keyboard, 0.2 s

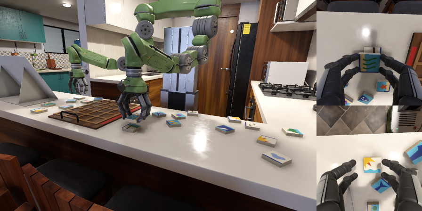R -522 217 1114, 0 100 0, 90 0 -45, 60, tips 18 -38 147, 18 38 147, -18 38 147, -18 -38 147. L -86 211 619, 0 100 -1, -90 0 43, 47, tips 18 32 147, 18 -32 146, -18 -32 146, -18 32 146. Base. Camera 1225, 1 26 97, 100 -2 0

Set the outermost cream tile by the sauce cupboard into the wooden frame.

L> a10 r1 w50 x15
